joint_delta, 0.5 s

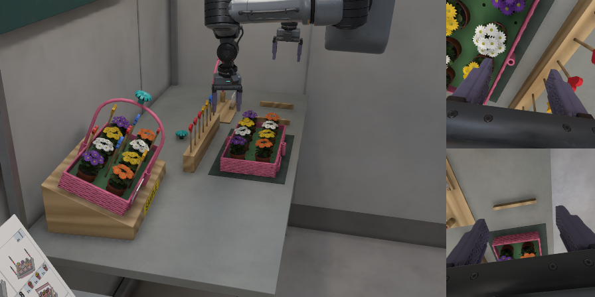R joints 89 104 -101 133 -81 -8 29, 240 -460 281, 0 0 -100, -100 -1 0, 93. L joints 85 5 -110 92 -70 -5 104, 408 -19 197, 0 0 -100, 96 29 0, 76. Torso joints 628. Base. Camera 92 1612 834, 18 -88 -43, -98 -21 3

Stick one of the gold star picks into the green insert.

R500500499501501500500500 L512370461211523621202459 B500500500
